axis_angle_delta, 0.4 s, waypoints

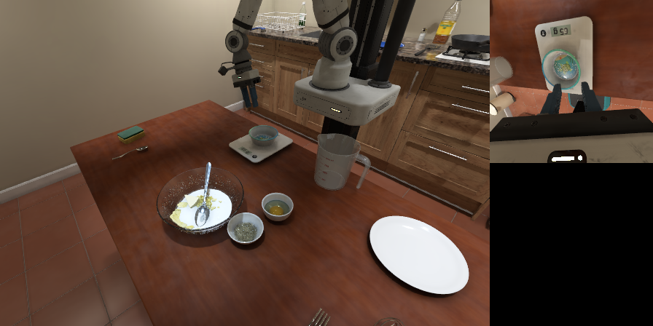R 395 -121 156, 1 34 -94, 0 -94 -34, 34. Camera 964 516 532, -50 -61 -62, -76 65 -3

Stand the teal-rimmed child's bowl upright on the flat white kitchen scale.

position: 0.0 0.0 1.3; rotation: 0.76 0.58 0.31 0.3
